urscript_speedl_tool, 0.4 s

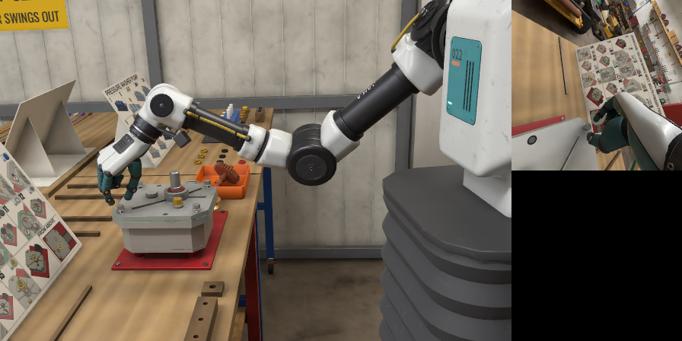R -303 406 1048, -19 95 25, -78 0 -63, 12, tips 15 28 125, 15 65 126, 6 44 74, -10 40 66, -21 39 59. Base. Camera 1442, -1 32 95, 100 4 0

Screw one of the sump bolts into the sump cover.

speedl(in_tool([0.009, -0.001, 0.027, 0.00, 0.00, 0.00]), a=5)
rq_move(224)
set_thumb([0.000, 0.000, 0.000])
set_index([0.000, 0.000, 0.000])
set_middle([0.000, 0.000, 0.000])
set_ring([0.000, 0.000, 0.000])
set_little([0.000, 0.000, 0.000])
set_base([0.000, 0.000, 0.000])
